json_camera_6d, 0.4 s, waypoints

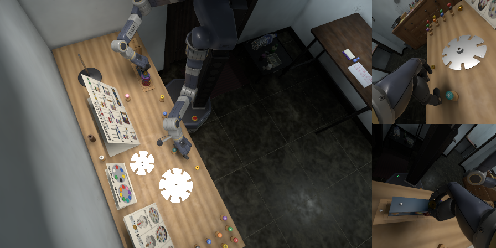R -276 -359 1450, -13 34 93, 99 5 12, 16, tips 13 32 124, 24 63 125, 6 62 125, -10 40 60, -21 40 54. L -32 163 1315, -13 35 93, -68 -71 17, 28, tips 16 -17 107, 16 -77 108, 7 -43 74, -10 -40 66, -21 -39 59. Base. Camera 1393, 13 -35 -93
{"right": {"position": [-0.276, -0.359, 1.450], "rotation": [0.006, -0.937, 0.349, 0.991, 0.051, 0.121], "gripper": 0.016, "thumb": [0.013, 0.032, 0.124], "index": [0.024, 0.063, 0.125], "middle": [0.006, 0.062, 0.125], "ring": [-0.010, 0.040, 0.060], "little": [-0.021, 0.040, 0.054]}, "left": {"position": [-0.032, 0.163, 1.315], "rotation": [-0.719, 0.613, -0.327, -0.684, -0.708, 0.174], "gripper": 0.028, "thumb": [0.016, -0.017, 0.107], "index": [0.016, -0.077, 0.108], "middle": [0.007, -0.043, 0.074], "ring": [-0.010, -0.040, 0.066], "little": [-0.021, -0.039, 0.059]}, "base": [0.000, 0.000, 0.000]}

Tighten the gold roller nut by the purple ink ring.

{"right": {"position": [-0.275, -0.360, 1.450], "rotation": [0.188, -0.913, 0.363, 0.974, 0.221, 0.051], "gripper": 0.001, "thumb": [0.018, 0.047, 0.120], "index": [0.023, 0.056, 0.123], "middle": [0.006, 0.056, 0.122], "ring": [-0.010, 0.040, 0.058], "little": [-0.021, 0.040, 0.052]}, "left": {"position": [-0.032, 0.163, 1.315], "rotation": [-0.719, 0.613, -0.328, -0.684, -0.708, 0.174], "gripper": 0.028, "thumb": [0.016, -0.017, 0.107], "index": [0.016, -0.077, 0.107], "middle": [0.007, -0.043, 0.074], "ring": [-0.010, -0.040, 0.066], "little": [-0.021, -0.039, 0.060]}, "base": [0.000, 0.000, 0.000]}
